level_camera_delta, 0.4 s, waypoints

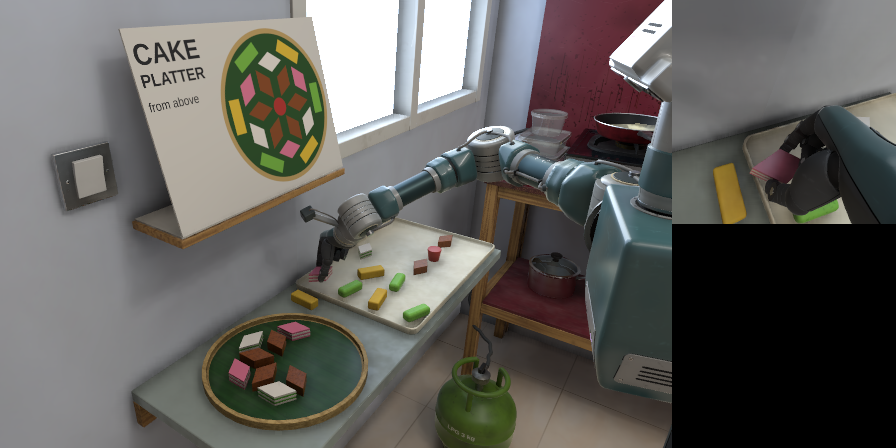R -33 603 1041, -28 96 -4, -14 0 99, 18, tips 15 24 124, 15 69 125, 6 45 65, -10 42 58, -21 42 52. Base. Camera 666, 0 42 91, 100 -1 0

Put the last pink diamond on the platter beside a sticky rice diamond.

R507496347500482499485t501507499i501493499m500500500r500500500l500500500 B500500500
